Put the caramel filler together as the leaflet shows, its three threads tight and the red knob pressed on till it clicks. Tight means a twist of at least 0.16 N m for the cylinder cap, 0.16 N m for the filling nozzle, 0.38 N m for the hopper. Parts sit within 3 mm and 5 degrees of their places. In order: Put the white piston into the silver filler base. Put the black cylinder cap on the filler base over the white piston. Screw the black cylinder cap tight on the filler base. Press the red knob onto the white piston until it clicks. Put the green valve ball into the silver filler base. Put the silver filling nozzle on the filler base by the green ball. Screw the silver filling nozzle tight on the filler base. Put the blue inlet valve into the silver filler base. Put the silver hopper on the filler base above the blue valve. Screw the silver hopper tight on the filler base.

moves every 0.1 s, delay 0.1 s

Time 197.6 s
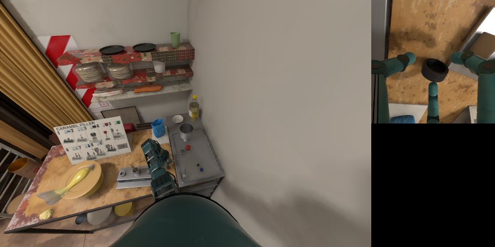C548 R457711343486599499401486495066t500459653i536521652m464521652e477636285 E500548

R503500490
R503498489
R502499489
R502500489
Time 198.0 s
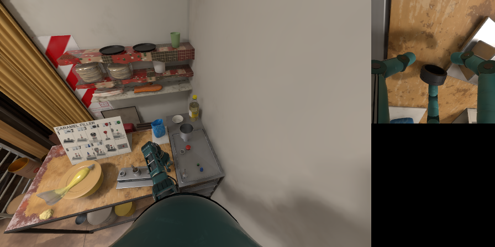C548 R458711339486599499401486495066t500459653i536521652m464521652e479639281 E500548

R502500489
R502501490
R502501491
R502501494
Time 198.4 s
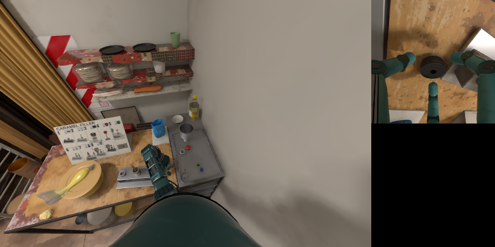C548 R459711334486599499401486495066t500459653i536521652m464521652e481642276 E500548

hold
hold
hold
R496502504500500496500t500499500i501501500m499500500
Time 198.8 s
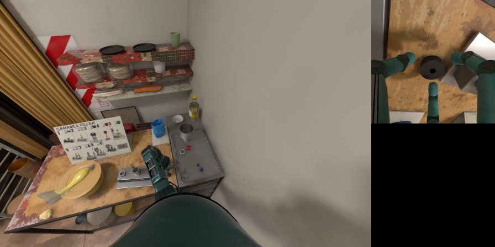C548 R459711334486599499401486495066t500459653i536521652m464521652e481642276 E500548

R493504508501499493500t500498500i502501500m498501500
R490507511501498491500
R490510510501498491500
R494514506500499494500
